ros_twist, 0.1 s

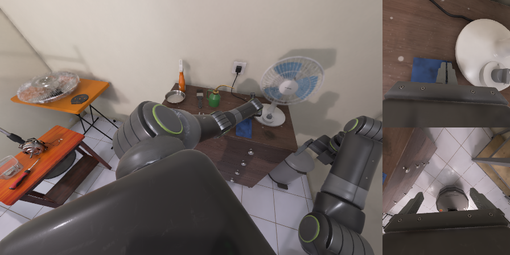R 599 43 979, 0 0 -100, 0 -100 0, 110. L 737 453 822, 48 32 -81, 71 -69 15, 2. Camera 95 70 1468, 30 56 -77, 88 -48 0

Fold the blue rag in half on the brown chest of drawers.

right_twist: {linear: {x: 0.000, y: 0.000, z: 0.000}, angular: {x: 0.00, y: 0.00, z: 0.00}}
right_gripper: {position: 0.110}
left_twist: {linear: {x: 0.004, y: 0.001, z: -0.002}, angular: {x: 0.00, y: 0.00, z: 0.00}}
left_gripper: {position: 0.024}
